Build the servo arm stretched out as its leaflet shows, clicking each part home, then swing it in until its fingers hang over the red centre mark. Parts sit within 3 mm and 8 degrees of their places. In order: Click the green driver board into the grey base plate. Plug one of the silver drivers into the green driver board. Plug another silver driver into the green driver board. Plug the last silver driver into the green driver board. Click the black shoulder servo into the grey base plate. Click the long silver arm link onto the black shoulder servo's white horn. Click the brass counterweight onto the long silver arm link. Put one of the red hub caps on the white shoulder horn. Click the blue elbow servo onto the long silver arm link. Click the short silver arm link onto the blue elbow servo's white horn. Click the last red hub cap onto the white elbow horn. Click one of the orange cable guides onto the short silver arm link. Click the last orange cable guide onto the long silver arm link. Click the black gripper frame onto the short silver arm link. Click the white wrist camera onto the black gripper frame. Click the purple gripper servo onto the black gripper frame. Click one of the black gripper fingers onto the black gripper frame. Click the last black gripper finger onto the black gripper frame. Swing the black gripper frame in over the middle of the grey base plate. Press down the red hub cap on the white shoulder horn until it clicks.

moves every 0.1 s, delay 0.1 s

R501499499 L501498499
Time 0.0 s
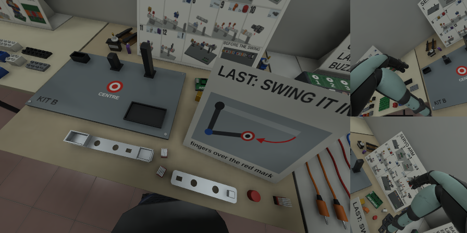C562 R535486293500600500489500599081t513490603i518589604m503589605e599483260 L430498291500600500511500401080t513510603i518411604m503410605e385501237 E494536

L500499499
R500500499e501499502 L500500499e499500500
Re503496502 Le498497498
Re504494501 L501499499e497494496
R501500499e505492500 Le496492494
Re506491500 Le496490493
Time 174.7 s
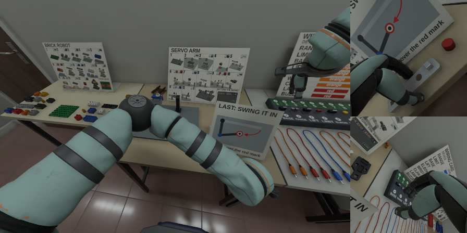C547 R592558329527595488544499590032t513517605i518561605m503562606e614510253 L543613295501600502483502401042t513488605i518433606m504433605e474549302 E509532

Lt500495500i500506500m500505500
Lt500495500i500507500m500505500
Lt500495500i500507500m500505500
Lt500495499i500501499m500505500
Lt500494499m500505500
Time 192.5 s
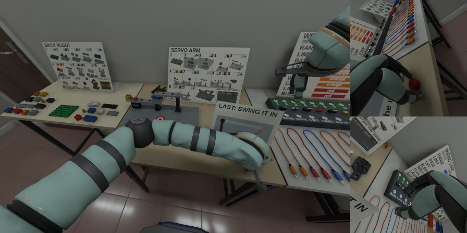C547 R592558329527595488544499590032t513517605i518561605m503562606e614510252 L568612293504600502406504466020t513483604i513438605m505463563e471567300 E509532

Lt500496500
Lt500496500i500504500
hold
Lt500497500i500504500
Lt500497500i500504500
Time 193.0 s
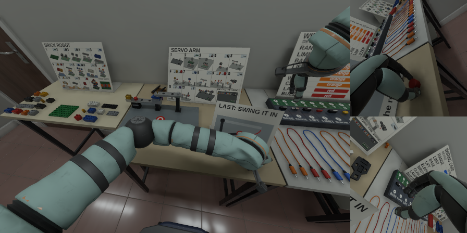C547 R592558329527595488544499590032t513517605i518561605m503562606e614510252 L568612293504600502406504466010t513477604i513445605m505463563e471567300 E509532

Lt500497500i500504500
Lt500499500i500502500
Lt500495498i500505498m500500498
L499497499t500491497i501509497m500500497
L499495499t501490497
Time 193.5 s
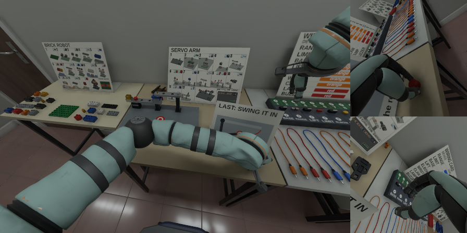C547 R592558329527595488544499590032t513517605i518561605m503562606e614510252 L568612293504600502406504466007t513476604i513448605m505463562e471567300 E509532

L499492499i502509497m500500497
L499489499
L498488499t501491498m500500497
L498489500
L499492500
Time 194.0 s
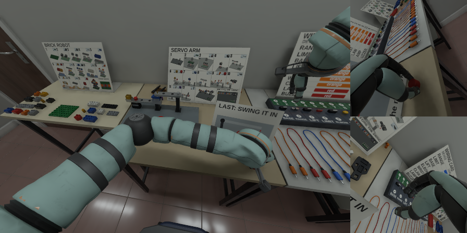C547 R592558329527595488544499590032t513517605i518561605m503562606e614510252 L568608293504600502406504466006t513475604i514448605m505463557e471565301 E509532

Lt501490498m500500497
hold
hold
Lm500499498
hold
hold
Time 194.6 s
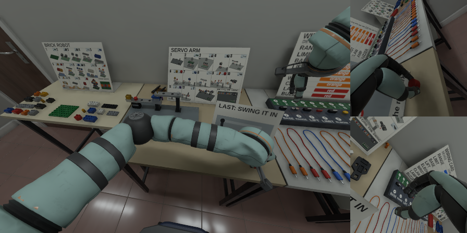C547 R592558329527595488544499590032t513517605i518561605m503562606e614510252 L568607293504600502406504466007t513475604i514448605m505462553e471563301 E509532

L498498499
hold
hold
hold
L484493505500498500500
L468487512500496500500
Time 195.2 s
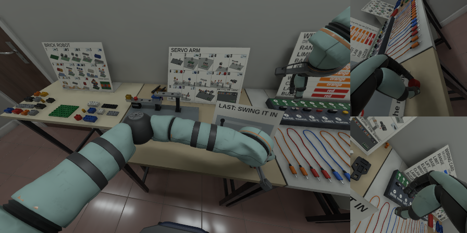C547 R592558329527595488544499590032t513517605i518561605m503562606e614510252 L566606293504600502406504466007t513475604i514448605m505462553e471563301 E509532

L456482519499495500500t502490497
L448479525499494500500
L446479529500493501500
L448479531500492501500
L450479534499491501500
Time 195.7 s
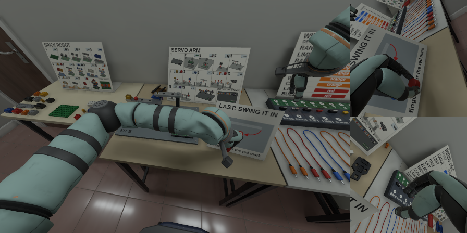C547 R592558329527595488544499590032t513517605i518561605m503562606e615510252 L541597306504600502411505455007t513474604i514448605m505462553e448558307 E509532

L451480536499490502500
L451481538499490502500
L452481539500490501500
L454481540500490501500
L455482541500490501500
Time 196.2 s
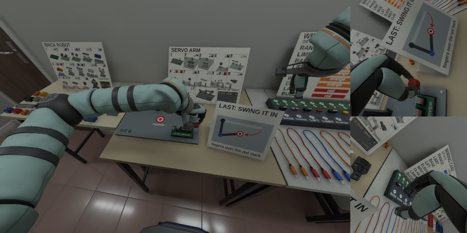C547 R593558329527595488544499590032t513517605i518561605m503562606e615510252 L514587327503600502421503439006t513474604i514448605m505462553e423550306 E509532

L457482543500490500500
L458483544500491500500
L459484545500491501500
L460485546500491501500
L461486547500492501500
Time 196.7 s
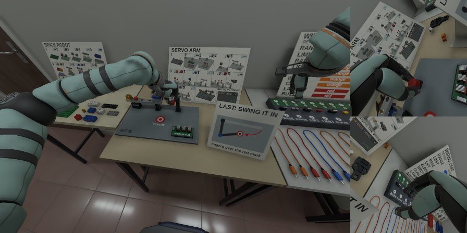C547 R593558329527595488544499590032t513517605i518561605m503562606e615510252 L491578352502600501433502426006t513474604i514448605m505462553e409545300 E509532

L463488547500493501500
L469493542501494500500
L477499533501495500500
L486506520
L495509508
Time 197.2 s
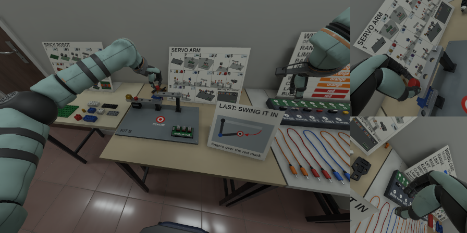C547 R593558329527595488544499590032t513517605i518561605m503562606e615510252 L473575374502600500441501419006t513474604i514448605m505462553e410545301 E509532

L499506501
hold
L500499498501499500500
hold
hold
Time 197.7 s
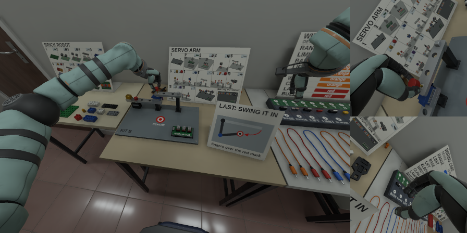C547 R593558329527595488544499590032t513517605i518561605m503562606e615510252 L472578375502600501442502419006t513474604i514448605m505462553e410546301 E509532

hold
hold
L501499498
hold
L501498499
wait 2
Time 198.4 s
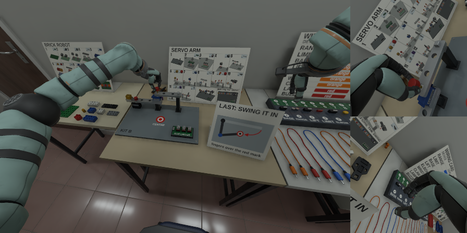C547 R593558329527595488544499590032t513517605i518561605m503562606e615510252 L473578375502600501442502419006t513474604i514448605m505462553e410546301 E509532

hold
L499502498501501501500
L499504498503501501500
L500504498
L500502499
L500502499
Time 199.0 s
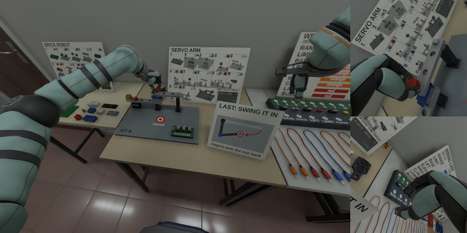C547 R593558329527595488544499590032t513517605i518561605m503562606e615510252 L473580375501600504441504419006t513474604i514448605m505462553e409548300 E509532

L500502499
L500502498
L499501498
L499500499
hold
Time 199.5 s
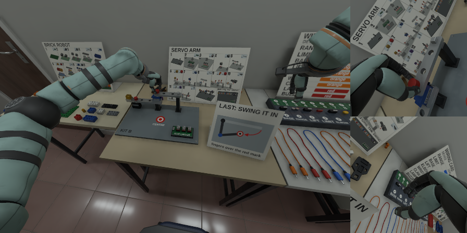C547 R593558329527595488544499590032t513517605i518561605m503562606e615510252 L473582375501600504441504419006t513474604i514448605m505462553e409548300 E509532

hold
hold
L500501498
L500504498499501500500
L499503499
L499502499t502491497i500509497
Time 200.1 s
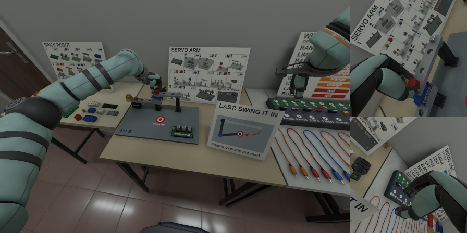C547 R593558329527595488544499590032t513517605i518561605m503562606e615510252 L473583375501600503441503420006t513474604i514448605m505462553e409549301 E509532

L499502499
hold
L499500499
L499498499
L499496499
L500495499
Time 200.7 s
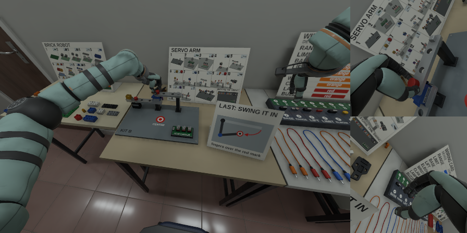C547 R593558329527595488544499590032t513517605i518561605m503562606e615510252 L473583375501600503440503420006t514474604i513447605m505462553e409549301 E509532

hold
hold
Lt501493498i501507498
Lt500498500i500502500
Lt500501500i500499500
Lt500501500i500499500
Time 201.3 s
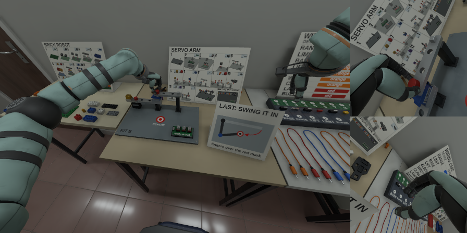C547 R593558329527595488544499590032t513517605i518561605m503562606e615510252 L473582375501600503440503420008t513475604i513447605m505462553e410549300 E509532

Lt500501500i500498500
Lt500502500i500498500
Lt500505500i500495500m500500501
Lm500501505
Lt500504500i500496500m500502506
Lm500501506
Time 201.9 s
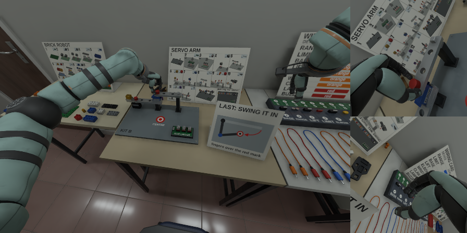C547 R593558329527595488544499590032t513517605i518561605m503562606e615510252 L473582375501600503440503420015t513480604i513441605m505463554e410549301 E509532

L499496498m500500505
L499488498
L500478499
L500472499
L500471499
